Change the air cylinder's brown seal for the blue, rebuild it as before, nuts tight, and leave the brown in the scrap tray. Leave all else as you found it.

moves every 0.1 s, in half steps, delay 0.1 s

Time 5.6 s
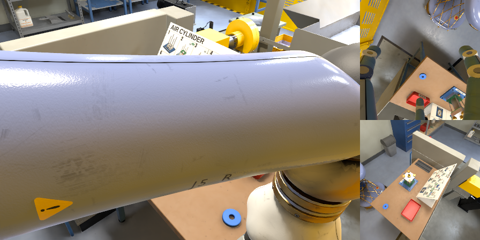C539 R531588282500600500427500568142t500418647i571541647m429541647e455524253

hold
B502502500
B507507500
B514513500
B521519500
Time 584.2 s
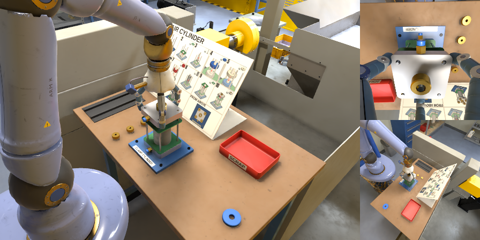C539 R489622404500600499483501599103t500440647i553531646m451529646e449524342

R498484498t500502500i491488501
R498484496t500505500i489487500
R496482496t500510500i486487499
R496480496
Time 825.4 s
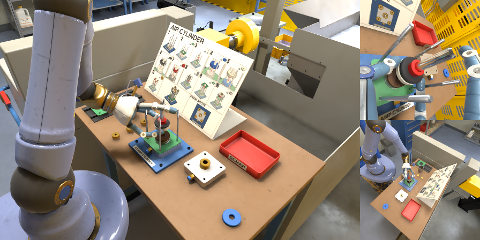C539 R490633402590544494507473404083t500453647i571541647m483511647e451536367

R500490500
R500490500
R500488500
R500488500
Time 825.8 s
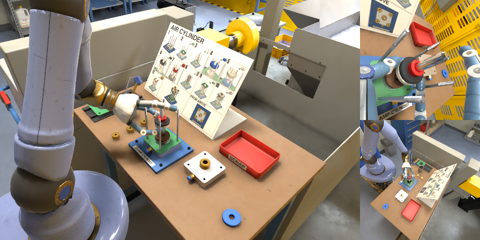C539 R490631402590544494507473404083t500453647i571541647m483511647e450535365

R500488500
R502488500
R500488500
R500486500
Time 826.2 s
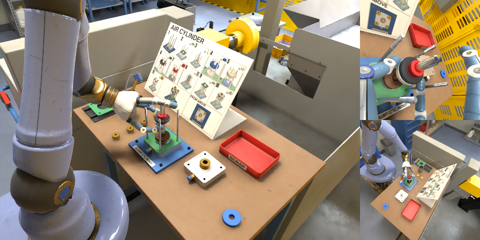C539 R490629402590544494507473404083t500453647i571541647m483511647e450533363

R500486500
R500488500
R500488500
R500488500
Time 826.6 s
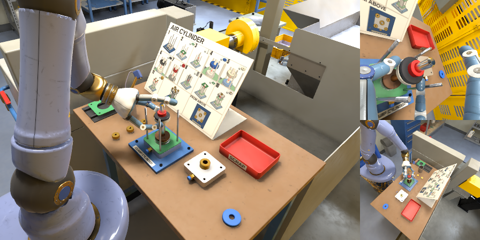C539 R490626402590544494507473404083t500453647i571541647m483511647e449532360

R500488500
R502488500
R502488500
R500488500
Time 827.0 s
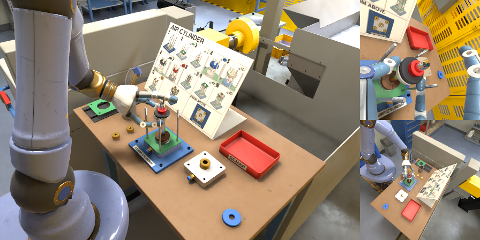C539 R490624402590544494507473404083t500453647i571541647m483511647e448531358

R500488498
R500488498
R500490498
R500490500
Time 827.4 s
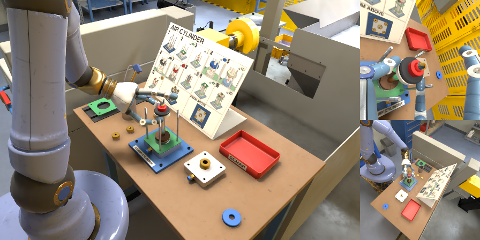C539 R490621402590544494507473404083t500453647i571541647m483511647e447530356

R500490500
R500492500
R500492500
R500492500
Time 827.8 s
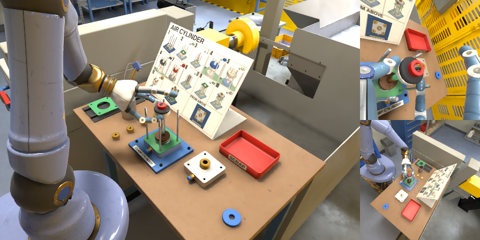C539 R490619402590544494507473404083t500453647i571541647m483511647e446530355

hold
hold
hold
hold
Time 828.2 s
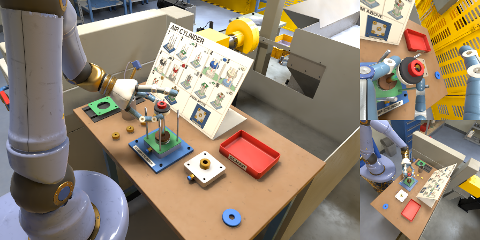C539 R490619402590544494507473404083t500453647i571541647m483511647e446529354

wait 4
R500496500
R498494500
R500492498
R502492498
R502490498
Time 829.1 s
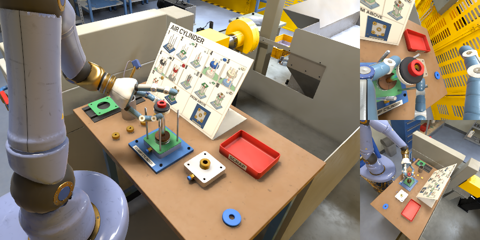C539 R490618402590544494507473404083t500453647i571541647m483511647e445529353

R500488498
R500488500
R500488500
R500490500
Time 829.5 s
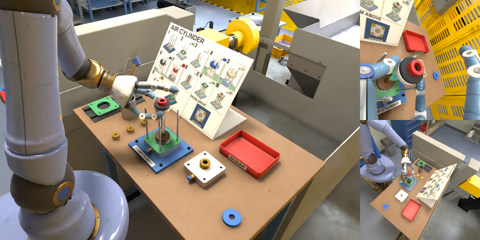C539 R490615402590544494507473404083t500453647i571541647m483511647e444528351

R498490500
R498488500
R500488500
R500488500
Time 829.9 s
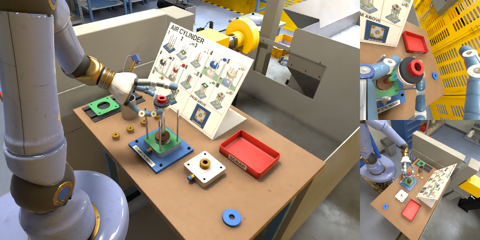C539 R490613402590544494507473404083t500453647i571541647m483511647e444527349

R500488502
R500488502
R500490500
R500492498
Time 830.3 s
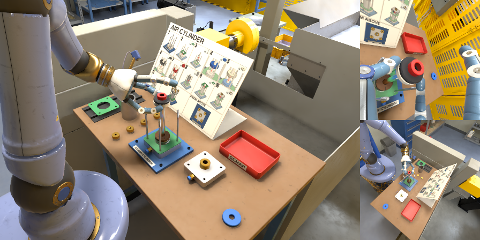C539 R490611402590544494507473404083t500453647i571541647m483511647e443527347

R500494498
hold
R500498500
hold
hold
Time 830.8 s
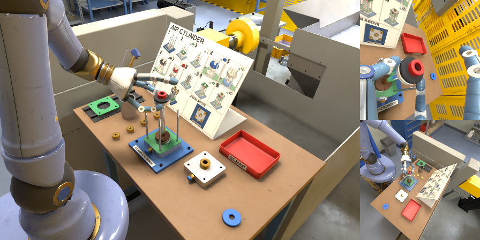C539 R490610402590544494507473404083t500453647i571541647m483511647e442527346

R498494502
R496490504
R490492503
R485496504
R481498506
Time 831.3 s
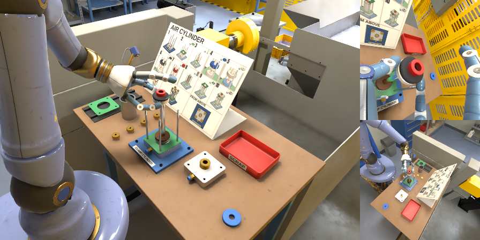C539 R488608402590544494507473404083t500453647i571541647m483511647e442527346

R477500506
R475502505
R475502505
R473500505
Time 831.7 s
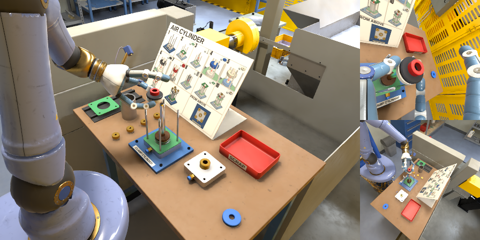C539 R483609404590544494507473404083t500453647i571541647m483511647e442527348

R471498505
R467498509
R467498509
R465500508
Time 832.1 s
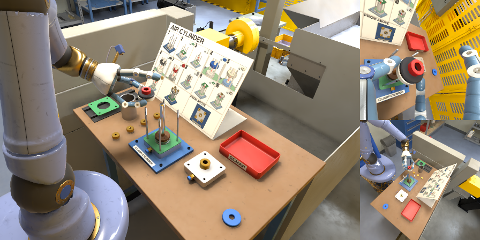C539 R477609405590544494507473404083t500453647i571541647m483511647e441528351

R465502508
R465500508
R463500506
R463502508
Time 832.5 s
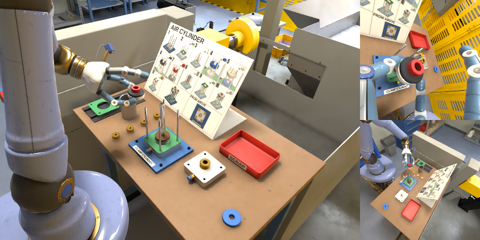C539 R469609407590544494507473404083t500453647i571541647m483511647e441529355

R465502508
R465508508
R463512506
R465518506
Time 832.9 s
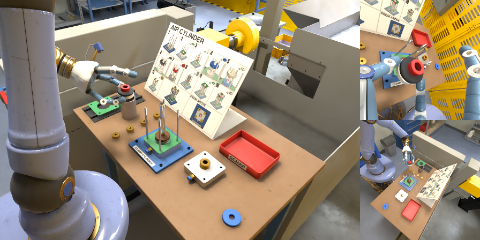C539 R461610409590544494507473404083t500453647i571541647m483511647e440532361

R471522507
R475526505
R475530505
R477532506
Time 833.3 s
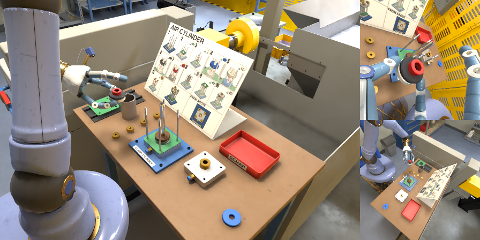C539 R454615410590544494507473404083t500453647i571541647m483511647e438535369

R479532506
R483532504
R486532502500500500500
R490532501
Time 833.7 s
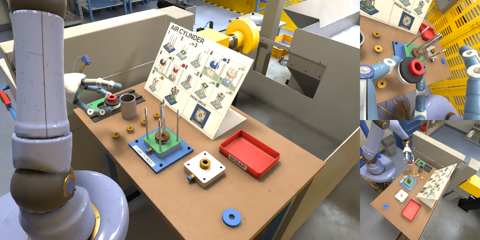C539 R450623412590544494507473404083t500453647i571541647m483511647e437540376

R492532501
R496530500
R500530500
R500530500
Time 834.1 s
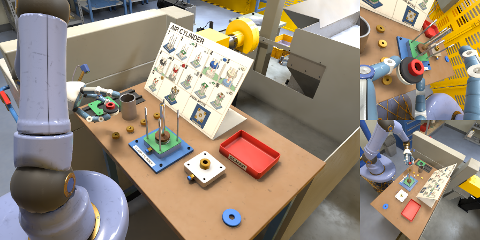C539 R448630412590544494507473404083t500453647i571541647m483511647e436544381

R500528500
R502526500e506518519
R502522500
R502520500
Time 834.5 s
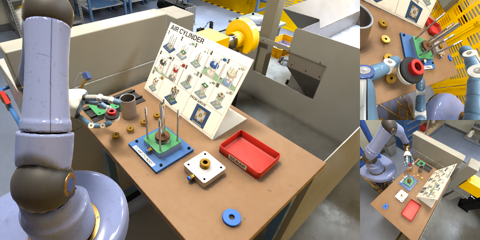C539 R449636412590544494507472404083t500453647i571541647m483511647e436548385

R500518498
R500514500
R498510500
hold
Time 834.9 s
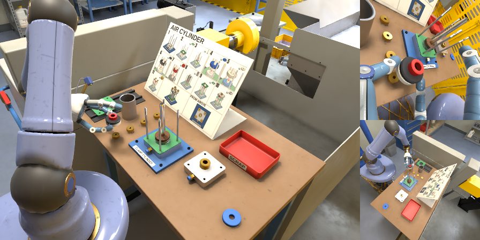C539 R449640412590544494507473404083t500453647i571541647m483511647e436550387

R500500500
hold
hold
R500506500
R500512498
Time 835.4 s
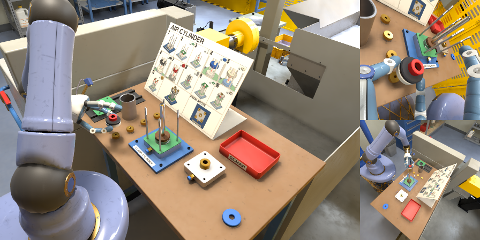C539 R449641412590544494507473404083t500453647i571541647m483511647e436551388

R500518500
R498522502
R500524502
R502526500
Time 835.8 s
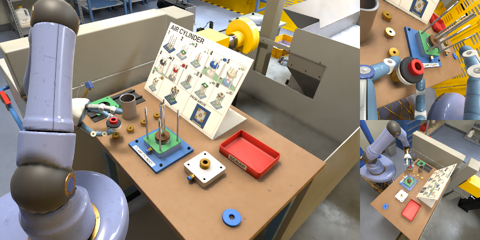C539 R448645412590544494507472404083t500453647i571541647m483511647e435554391

R502526500
R502524500
R500518500
R498512502
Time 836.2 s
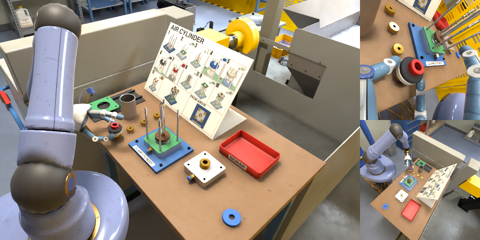C539 R449651412590544494507472404083t500453647i571541647m483511647e434558394

hold
hold
hold
R500500500
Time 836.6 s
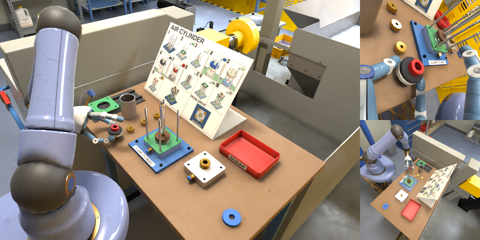C539 R449652412590544494507473404083t500453647i571541647m483511647e434558394

R500502500
R500502498
R500504498
R500504500
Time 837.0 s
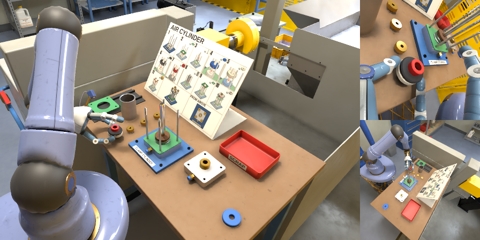C539 R449653412590544494507473404083t500453647i571541647m483511647e434559395

R500506500
R500506500
R500506498
R500500500
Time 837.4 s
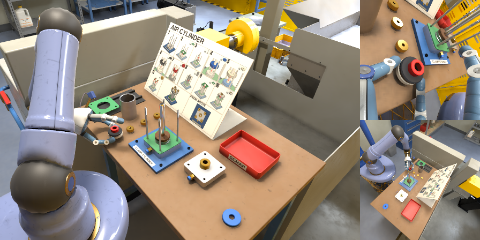C539 R449654412590544494507473404083t500453647i571541647m484511646e434560395

R500496500
Rt500500499m496498500
Rm494498501
Rm494497500
